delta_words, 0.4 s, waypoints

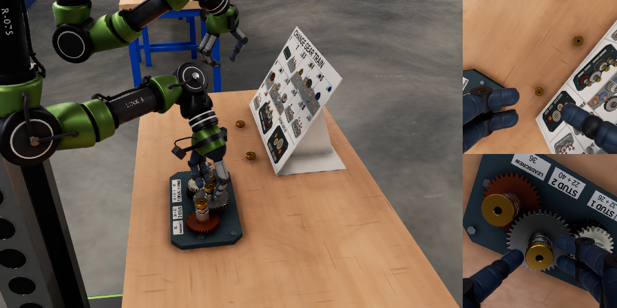R -60 615 842, -1 100 -1, -63 0 77, 33, tips 0 -26 145, 12 25 147, -12 25 147. L -29 447 1157, 0 100 0, 80 0 61, 38, tips 0 28 130, 12 -27 130, -12 -27 131. Base. Camera 698, -1 53 85, 100 2 0

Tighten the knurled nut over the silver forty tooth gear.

R left 1 up 1 near 1 ccw 51 open 1t500500500i500500500m500500500 L right 0 close 1t500500500i500500500m500500500
